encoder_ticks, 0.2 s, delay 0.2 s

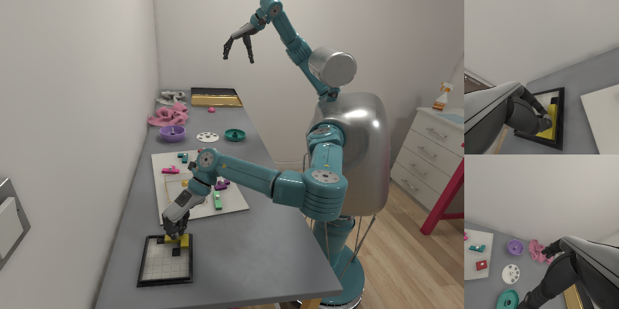R joints 151 -2 -74 53 85 -107 55, 543 16 407, 0 0 -100, 100 0 0, 96, tips 15 -12 123, 21 106 124, 4 106 125. L joints 83 101 -68 110 54 -81 86, 437 622 36, 1 4 -100, -33 -94 -4, 0, tips 15 -36 125, 16 -58 126, 6 -44 69. Torso joints 129. Camera 127 1035 584, 32 -81 -50, -91 -41 7
3766,2027,1211,2655,3016,835,2678,96,15,-12,123,21,106,124,4,106,125,2988,3194,1273,3301,2660,1127,3023,0,15,-36,125,16,-58,126,6,-44,69,129

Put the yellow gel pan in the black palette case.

3766,2027,1211,2655,3016,835,2678,96,15,-12,123,21,106,124,4,106,125,2985,3178,1279,3294,2659,1105,3015,0,16,-41,123,17,-53,125,6,-44,69,129
